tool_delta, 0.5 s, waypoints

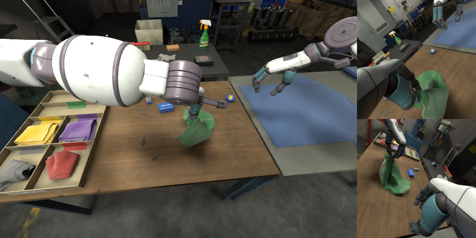R 386 375 476, 0 100 0, -91 0 41, 44, tips 21 26 153, 30 90 154, 6 90 154. L 60 408 359, 0 100 0, -27 0 -96, 1, tips 19 -48 152, 31 -68 154, 6 -71 154. Base. Head -6 50. Camera 1409, 0 77 64, 100 0 0

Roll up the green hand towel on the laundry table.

R500500499500500500501t500500500i500500500m500500500 L529493497501500465499t505477491i498516493m501508496
